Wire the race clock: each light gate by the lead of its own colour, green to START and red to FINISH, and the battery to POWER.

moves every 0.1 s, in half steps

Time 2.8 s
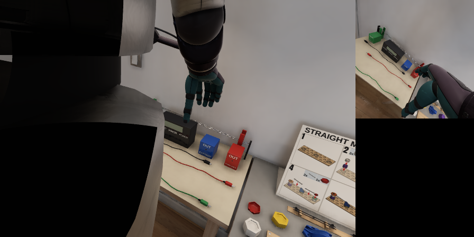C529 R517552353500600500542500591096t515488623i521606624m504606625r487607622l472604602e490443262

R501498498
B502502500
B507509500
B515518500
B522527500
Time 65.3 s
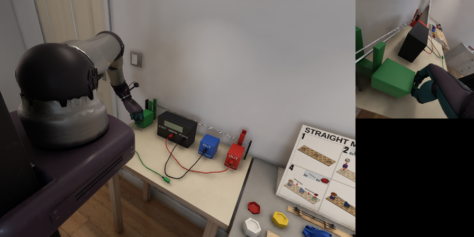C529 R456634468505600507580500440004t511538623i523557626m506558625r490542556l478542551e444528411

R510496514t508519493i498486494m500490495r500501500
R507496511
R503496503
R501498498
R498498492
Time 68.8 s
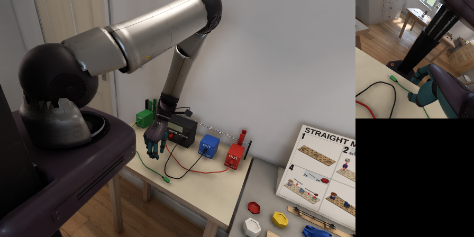C529 R494623386508600496448501415027t515525624i524568625m506568625r490540566l479539559e517496373

R543538434500526500500
R530544455500514500500
R517538477
R507524488
hold
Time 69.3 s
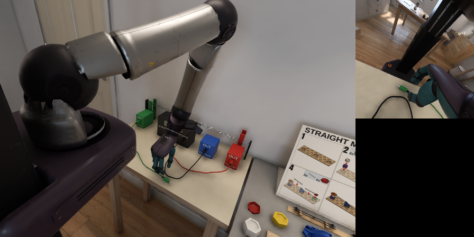C529 R501631377507600495437501422027t515525624i524568625m506568625r490540566l479539559e523501367

R500502498
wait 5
R498500499
hold
hold
R497508497
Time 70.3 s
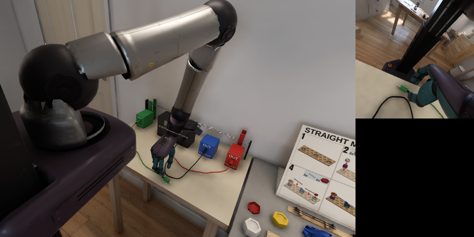C529 R501632377507600495438501422027t515525624i524568625m506568625r490540566l479539559e523502367

R498524492
R499540488498500500500
R501550487
R501548487
R504540491500502500500
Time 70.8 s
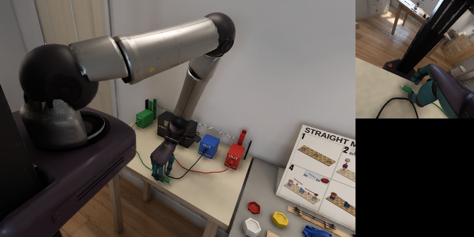C529 R501640375507600494438500422027t515525624i524568625m506568625r490540566l479539559e525509369

R502528493t500505500i500496500m500495500
hold
Rt500505500i500496500
Rt500505500i500496500m500496500
R502502500t500505500i500496501m500496501
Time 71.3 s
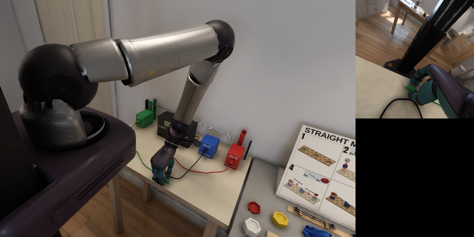C529 R501643374507600494437499422019t515529625i524563625m506563625r490540566l479539559e525512369

Rt500505500i500496501m500496501
Rt500506500i500495500m500496501
Rt500505499i500493499m500495500
Rt500501499m500495500
Rt501506498i499497499m500498499
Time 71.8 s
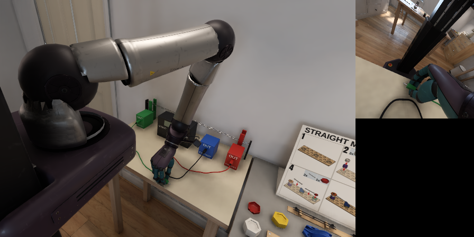C529 R501643374506600494437499422009t514533625i524557626m506558625r490540566l479539559e525512369

R500494502t502517495i498494498m500495498r500500498l500501498
R499470504502498500500t503526490i498491496m499492496r500500497l500500497
R491444513502490500500t503527489i498488495m499490495l501500497
R478430528500472500500i497487495m499488494r500500497l501500497
R467436548500452500500t504524490r500500497
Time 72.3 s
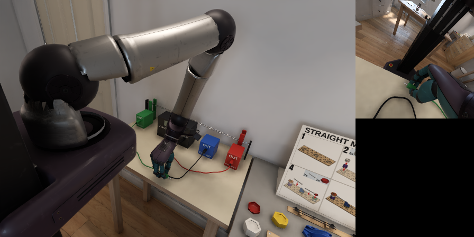C529 R500636376507600495442500419007t514536624i524558626m506558625r490540563l479539556e523505369

R460450562500436500500l500500498
R459464568500428500500r500500497l500500498
R462474569500424498500
R460482572500424498500r500501497l500501498
R461490576500424500500
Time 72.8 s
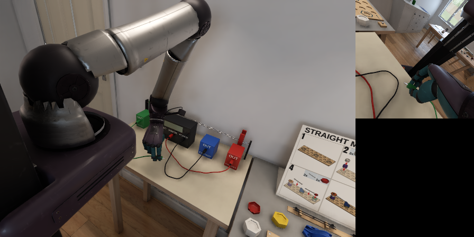C529 R492627392509600499492500400007t515536624i523558626m507558625r490540559l479539553e509500384

R464494577500424500500
R466498577500424500500r500501498l500501499
R468502576500424500500
R472506577502424500500
R474510579502424500500r499501499l500501499
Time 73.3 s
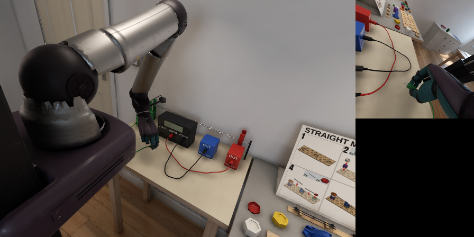C529 R484627410507600504549500413007t515536624i523558626m507558625r490542556l478541551e494502396

R478510578502424500500
R482510577500428500500
R491512579500436500500
R501516578502450500500
R514518571502470500500
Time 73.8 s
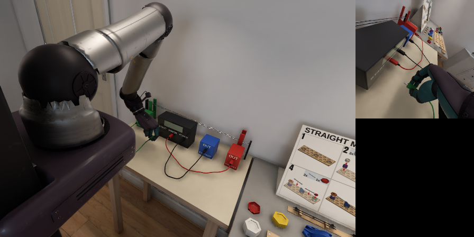C529 R481630428504600507586500449007t515536624i523558626m507558625r490542556l478542551e485505401

R522514556
R519510534
R513506517
hold
hold
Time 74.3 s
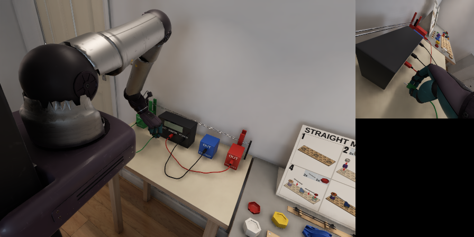C529 R484633436504600507589500454007t515536624i523558626m507558625r490542556l478542551e484509403

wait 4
R501498496
hold
Rt503523491r500501500
hold
hold
R508498508500506500500
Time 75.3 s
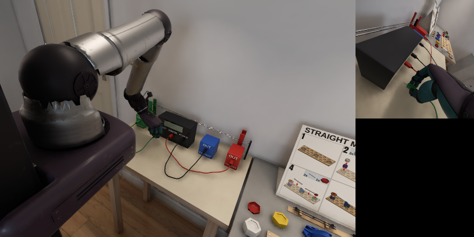C529 R484633436504600508589500454007t514536624i523558626m507558625r490543556l478542551e484509403

R515500519500510500500
R521500526500512500500
R521502528500510500500
R518500522
R513500517
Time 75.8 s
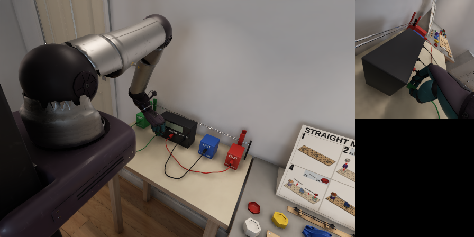C529 R488633441505600507585499448007t514536624i523558626m507558625r490543556l478542551e485512403

R507498513
R507498513502500500500m499487493
R505498513504500499500
R507498513506500499500
R508496515506500499500
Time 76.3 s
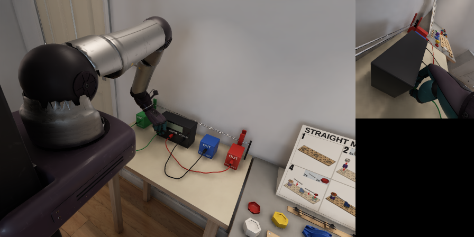C529 R489633444505600508585500448007t514536624i523557626m507557625r490543556l478542551e485513403

R510496516505500497500
R510496516505500497500
R511496518
R510496516
hold
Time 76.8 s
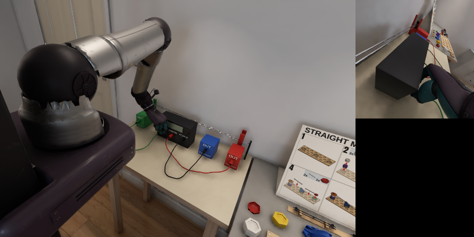C529 R491633446507599510585500447006t512536624i523557626m507557625r490543556l478542551e485514404

R503496503
R500496498t506524491
R499498494
R498498490
hold
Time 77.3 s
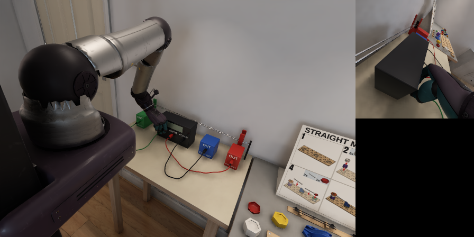C529 R490633446507599511585500448007t514536624i523557626m507557625r490543556l478542551e485513403

hold
R499498494
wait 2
R499498496t502513496i500494498m499494497
Rt499500500i500499500m500499500
R499496496t500498500i500502500m500502500
R499492494t500496500i500504500m500504500
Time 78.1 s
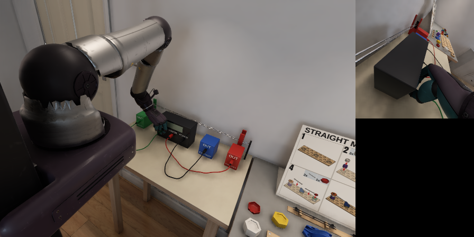C529 R490633446507599511585500448011t514533625i523559626m507559625r490543556l478542551e485513403

R494478485t500491500i499511500m500510500r500499502l500499501e495476497
R490460476500498500500i500510499m500510500r500497503l501497503
R483444459502488500500i500506499m500506500r500498506l500499504
R479434441504476499500t501499499r500499504l501499503
R479434425508462498500i500499500m499499500l501500506
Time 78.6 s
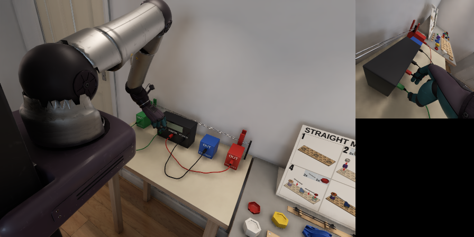C529 R487623438506599513590500456028t515526624i523568625m507569625r490541561l478540555e484502401

R482438412509454496500r500500502
R484448403509450496500r500500502
R485454401510450498500r500500502
R486462403508454500500r500500502
R487468408508458500500r500500502
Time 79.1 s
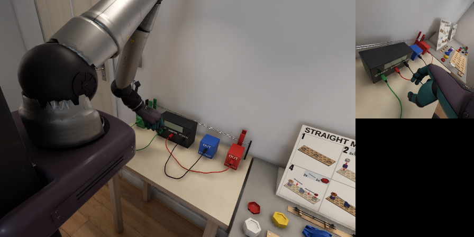C529 R483612418502597523600500492026t515526624i523568625m506568625r490540564l479539559e481482392

R488474420506466500500r500500502
R490478435506474500500
R495486454504484501500
R497492472502492500500
hold
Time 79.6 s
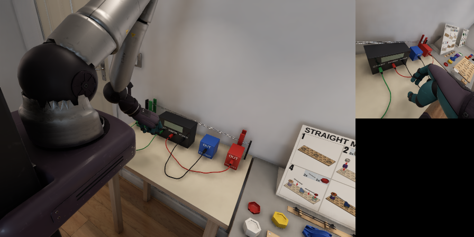C529 R481609407498597526600500508026t515526624i523568625m506568625r490540566l479539559e481477388

R500498494
hold
hold
hold
hold
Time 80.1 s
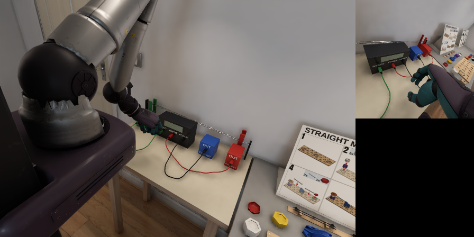C529 R481609407498597526600500508026t515526624i523568625m506568625r490540566l479539559e481476388

hold
hold
hold
hold
hold
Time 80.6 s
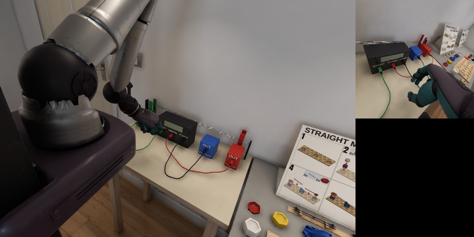C529 R481609407498597526600500507026t515526624i523568625m506568625r490540566l479539559e481476388

done
